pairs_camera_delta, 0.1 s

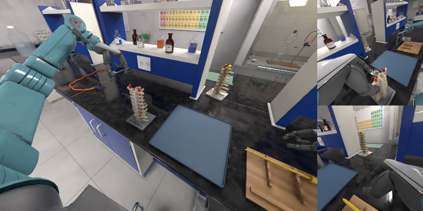R 544 150 441, -67 35 65, 39 -58 71, 12, tips 15 28 124, 15 65 125, 7 44 74. L -187 -157 501, 25 93 26, -85 34 -40, 29, tips 15 -16 125, 15 -77 126, 7 -43 74. Base. Head 23 40. Camera 526, 0 -77 -64

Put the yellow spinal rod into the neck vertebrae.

R: position x=+43 y=+23 z=+1 rotation rx=+0.0 ry=+1.0 rz=-1.2 grip=+1 thumb thumb_x=+0 thumb_y=+0 thumb_z=+0 index index_x=+0 index_y=+0 index_z=+0 middle middle_x=+0 middle_y=+0 middle_z=+0 | L: position x=+0 y=+0 z=+0 grip=+1 thumb thumb_x=+0 thumb_y=+0 thumb_z=+0 index index_x=+0 index_y=+0 index_z=+0 middle middle_x=+0 middle_y=+0 middle_z=-1 | base forward=+0 left=+0 turn_left=+0.0
